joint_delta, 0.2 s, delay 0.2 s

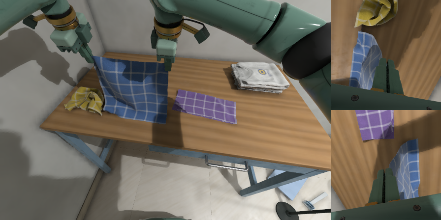R joints 107 9 -78 79 121 -123 29, 575 -10 1036, 25 -1 -97, -96 15 -25, 2. L joints 103 41 -72 84 121 -121 -17, 616 261 1041, 26 -1 -97, 95 -15 26, 2. Torso joints 254. Base. Head 0 50. Camera 179 0 1284, 64 0 -77, 0 -100 0

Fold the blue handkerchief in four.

R472481517423443520423498 L479452513414448527441498 B500500500
